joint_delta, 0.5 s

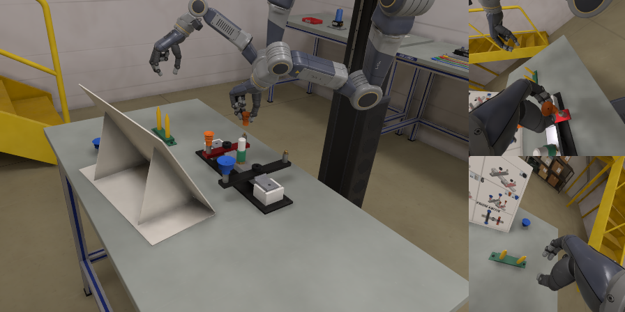R joints 52 15 -16 110 17 -89 -16, 425 -403 221, 0 0 -100, 97 -24 0, 37, tips 15 21 124, 23 72 125, 6 73 125, -10 41 66, -21 39 59. L joints 75 -21 -98 105 10 -87 -57, 315 -79 157, 0 -1 -100, -20 98 -1, 19, tips 16 -27 124, 24 -62 125, 6 -61 125, -11 -43 56, -22 -42 51. Torso joints 770. Base. Camera 962 792 635, -50 -71 -50, -83 55 5

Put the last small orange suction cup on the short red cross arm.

R500500500500500500500501t500500500r500500500l500500500 L490515513455507539488485t499483495i499509497m500509496r500500500l501501500 B500500500
